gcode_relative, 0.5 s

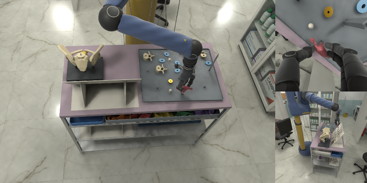R 716 -429 959, 14 0 -99, -10 99 -1, 29, tips 0 -27 176, 15 20 176, -15 29 178. Base. Camera 1033 -1203 2159, -34 38 -86, 66 75 6

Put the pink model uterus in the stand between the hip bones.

G91 G1 X0.5 Y-1.9 Z20.6 A-0.4 B-0.1 C2.3 S12.5
M100 (middle) 0.0 -1.7 -0.8
